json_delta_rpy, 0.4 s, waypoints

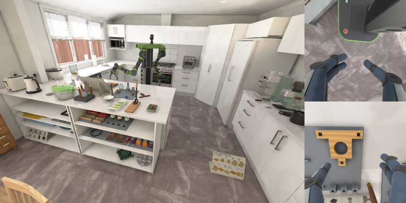R 31 -785 1036, 2 1 -100, 73 68 2, 118, tips 0 -68 146, 12 68 146, -12 67 147. L 36 218 762, 0 0 -100, -100 0 0, 40, tips 0 29 145, 12 -28 146, -12 -28 146. Base. Camera 2180 -1500 1675, -73 53 -44, 57 82 4

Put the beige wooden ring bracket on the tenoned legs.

{"right": {"position": {"x": -58.2, "y": -20.9, "z": -55.2}, "rotation": {"roll": -0.5, "pitch": 0.7, "yaw": -5.4}, "thumb": {"thumb_x": 0.0, "thumb_y": -0.2, "thumb_z": -0.3}, "index": {"index_x": 0.0, "index_y": -0.3, "index_z": 0.1}, "middle": {"middle_x": 0.0, "middle_y": 0.1, "middle_z": 0.0}}, "left": {"position": {"x": 0.1, "y": 0.1, "z": 0.0}, "grip": 0.32, "thumb": {"thumb_x": 0.0, "thumb_y": 0.3, "thumb_z": 0.0}, "index": {"index_x": 0.0, "index_y": 0.6, "index_z": 0.1}, "middle": {"middle_x": 0.0, "middle_y": 0.6, "middle_z": 0.1}}, "base": {"forward": -0.2, "left": -0.1, "turn_left": 0.0}}
